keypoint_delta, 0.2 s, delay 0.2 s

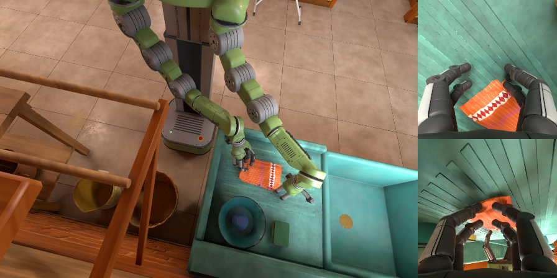R 231 913 271, 37 84 -40, 70 2 71, 16, tips 19 -16 146, 18 16 147, -18 16 147, -18 -16 147. L 413 922 155, 4 100 -3, -84 2 -54, 60, tips 19 38 147, 18 -38 147, -18 -38 146, -18 40 146. Camera 938, 5 91 40, 100 -6 0

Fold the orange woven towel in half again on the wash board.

R501501500496501496502501502t500500500i500502501m500500499r500500499 L502503500499501498506500503t500500500i500500500r500496500
